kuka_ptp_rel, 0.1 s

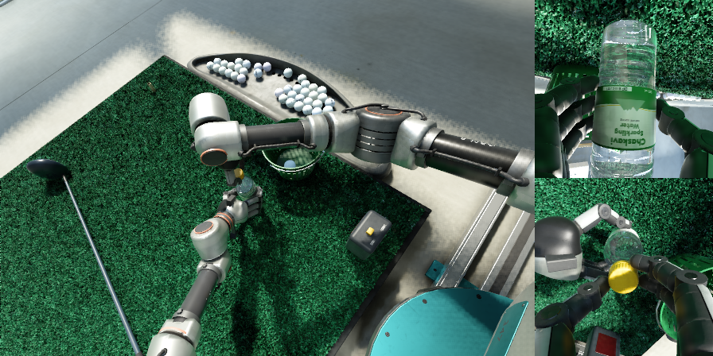R joints 71 8 -61 69 62 -106 110, 697 -86 283, 1 0 -100, 53 -85 0, 28, tips 0 -23 145, 23 15 147, 0 23 146, -23 102 129. L joints 75 13 -122 64 13 12 -21, 700 -80 149, 30 -77 -57, 93 36 0, 53, tips 0 38 144, 23 -32 146, 0 -33 146, -23 -30 146. Torso joints 28. Base. Camera 338 59 873, 42 -26 -87, -75 -64 -17

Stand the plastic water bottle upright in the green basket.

R: PTP_REL {A1 -0.05, A2 -0.07, A3 0.03, A4 0.00, A5 -0.10, A6 -0.03, A7 4.28}
R: GRIP(8.8)
R: SET_thumb({thumb_x 0.0, thumb_y 5.5, thumb_z -2.4})
R: SET_index({index_x 0.0, index_y -4.1, index_z -1.9})
R: SET_middle({middle_x 0.0, middle_y -4.4, middle_z -1.5})
R: SET_ring({ring_x 0.0, ring_y -2.5, ring_z 2.0})
L: PTP_REL {A1 -0.06, A2 -0.02, A3 0.03, A4 -0.06, A5 0.00, A6 0.02, A7 -0.04}
L: GRIP(38.7)
